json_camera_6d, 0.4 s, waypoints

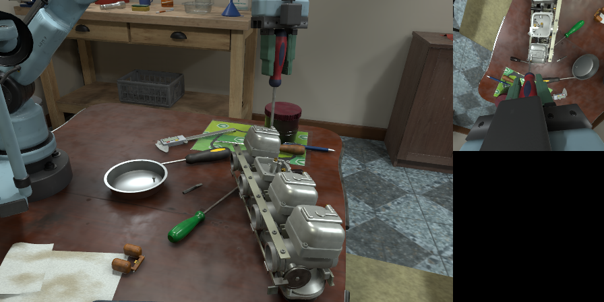R 98 -160 665, -1 94 34, -91 14 -40, 32. Camera 424, 3 -88 -48
{"arm": {"position": [0.098, -0.160, 0.665], "rotation": [0.422, 0.313, -0.851, -0.907, 0.140, -0.398], "gripper": 0.032}}

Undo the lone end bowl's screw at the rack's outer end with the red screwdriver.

{"arm": {"position": [0.096, -0.159, 0.666], "rotation": [0.986, 0.092, -0.141, -0.164, 0.352, -0.921], "gripper": 0.022}}
